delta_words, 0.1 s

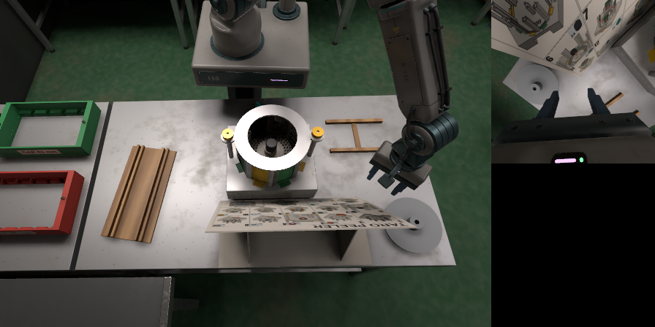R 329 692 272, 2 100 -5, -76 4 65, 56. Base. Camera 848, -2 90 43, 100 3 0

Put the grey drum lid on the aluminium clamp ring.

R right 44 down 27 near 26 tipnear 2 ccw 23 tipleft 1 B500500500
